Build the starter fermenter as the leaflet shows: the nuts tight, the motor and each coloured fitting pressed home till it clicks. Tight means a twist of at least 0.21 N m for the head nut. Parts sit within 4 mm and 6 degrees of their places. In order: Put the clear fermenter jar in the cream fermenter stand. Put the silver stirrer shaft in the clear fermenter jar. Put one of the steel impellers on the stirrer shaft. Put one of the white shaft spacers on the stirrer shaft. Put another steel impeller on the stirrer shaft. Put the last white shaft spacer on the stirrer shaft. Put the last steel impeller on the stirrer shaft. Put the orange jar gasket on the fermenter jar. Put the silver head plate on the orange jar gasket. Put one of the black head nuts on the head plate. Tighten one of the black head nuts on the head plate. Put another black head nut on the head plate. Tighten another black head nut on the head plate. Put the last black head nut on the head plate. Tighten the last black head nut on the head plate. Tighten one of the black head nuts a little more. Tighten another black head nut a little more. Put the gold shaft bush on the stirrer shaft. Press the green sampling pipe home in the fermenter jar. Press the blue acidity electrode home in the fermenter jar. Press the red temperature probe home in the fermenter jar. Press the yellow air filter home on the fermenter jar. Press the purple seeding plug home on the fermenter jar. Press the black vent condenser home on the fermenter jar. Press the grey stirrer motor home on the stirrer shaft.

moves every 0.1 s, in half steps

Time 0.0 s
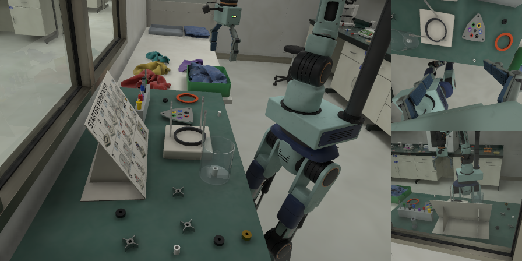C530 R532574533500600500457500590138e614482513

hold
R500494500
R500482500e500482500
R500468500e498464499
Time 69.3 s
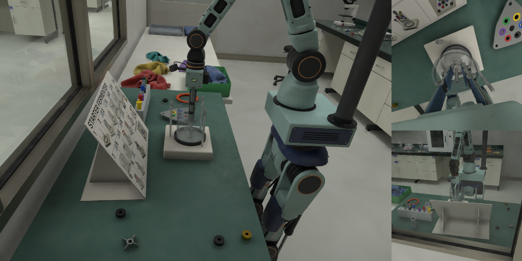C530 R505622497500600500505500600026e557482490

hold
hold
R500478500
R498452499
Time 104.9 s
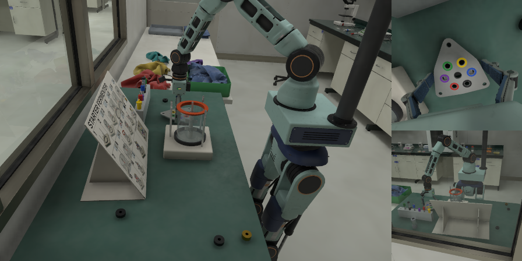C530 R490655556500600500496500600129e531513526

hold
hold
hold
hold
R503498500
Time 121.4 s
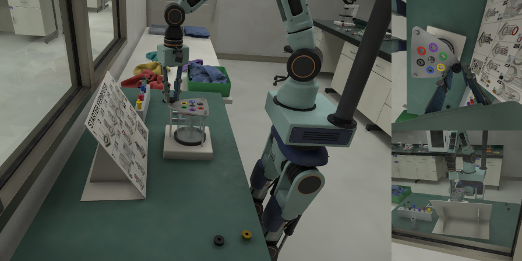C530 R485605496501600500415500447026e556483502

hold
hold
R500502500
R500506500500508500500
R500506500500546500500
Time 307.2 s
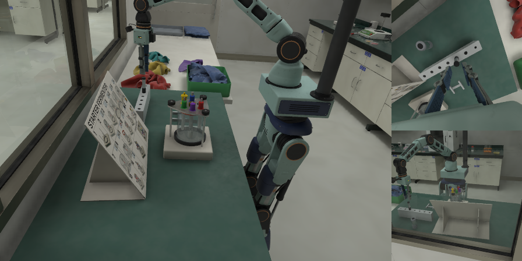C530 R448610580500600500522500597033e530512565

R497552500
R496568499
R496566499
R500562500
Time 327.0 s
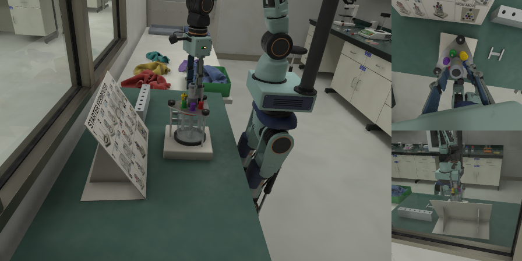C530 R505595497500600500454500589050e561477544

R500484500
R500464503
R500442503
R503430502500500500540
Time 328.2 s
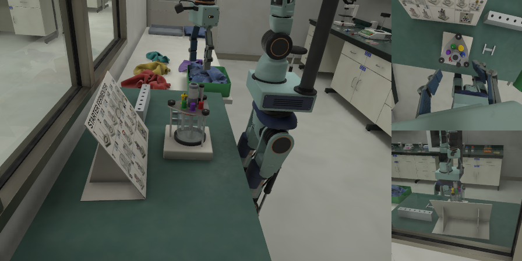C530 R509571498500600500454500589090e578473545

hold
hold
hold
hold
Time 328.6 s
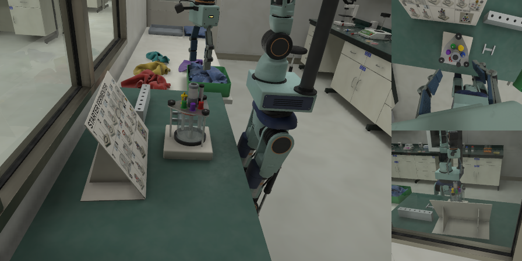C530 R509571498500600500454500589090e578473545

hold
hold
hold
hold
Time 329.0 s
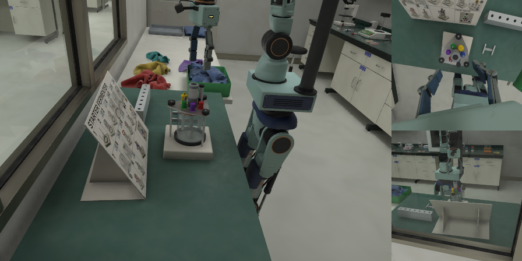C530 R509571498500600500454500589090e578473545

done
